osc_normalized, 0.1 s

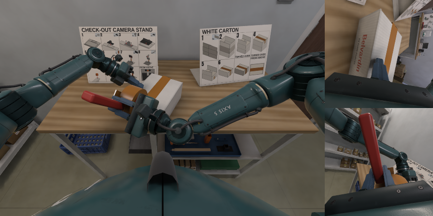R 384 141 1070, 45 89 1, 70 -36 62, 23. L 594 101 969, 1 -75 -66, -32 -62 71, 0. Base. Head 0 48. Camera 107 0 1360, 67 0 -74, 0 -100 0

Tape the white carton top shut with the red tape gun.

[-0.024, 0.014, 0.019, 0.009, 0.012, 0.000, 1.00, 0.000, 0.000, 0.000, 0.000, 0.000, 0.000, 1.00, 0.000, 0.000, 0.000, 0.000, 0.000]
